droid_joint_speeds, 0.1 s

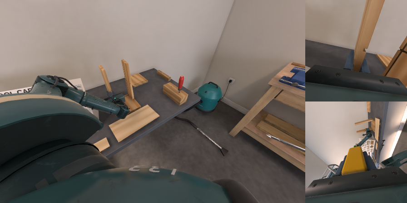R joints 52 85 -65 102 -2 74 -13, 377 -265 301, 1 100 0, 0 0 -100, 42. L joints 56 71 -105 97 -11 -102 -45, 401 597 107, 36 93 0, 93 -36 1, 15. Torso joints 436. Base. Head 34 43. Camera 98 47 549, 60 41 -68, 57 -82 0

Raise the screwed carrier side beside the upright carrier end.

[0.01, -0.01, 0.00, 0.00, -0.01, -0.01, 0.02, 0.71, -0.01, -0.04, 0.01, -0.05, 0.05, 0.00, -0.01, 0.55, 0.000, 0.000, 0.000, 0.00, 0.00, 0.00]
